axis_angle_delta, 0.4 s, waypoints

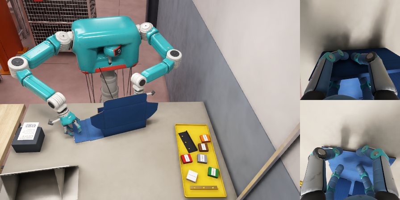R 532 -302 23, 25 25 -94, -71 70 0, 44, tips 0 -29 123, 26 0 123, 0 28 123, -29 0 123. L 500 88 42, 16 1 -99, 68 72 12, 9, tips 0 12 121, 13 0 122, 0 -11 122, -12 0 122. Base. Camera 1393 -240 1061, -66 29 -70, 34 94 7

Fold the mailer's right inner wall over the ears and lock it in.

right position: 0.1 -0.3 -0.2; rotation: 0.44 0.85 -0.30 0.2; thumb: 0.0 0.0 0.0; index: 0.4 0.0 0.1; middle: 0.0 0.0 0.0; ring: 0.0 0.0 0.0
left position: 0.0 -0.1 -1.5; rotation: 0.33 0.80 0.50 0.7; gripper: 0.0; thumb: 0.0 -2.4 -1.9; index: -3.5 0.0 -3.0; middle: 0.0 3.6 -3.2; ring: 3.5 0.0 -3.1
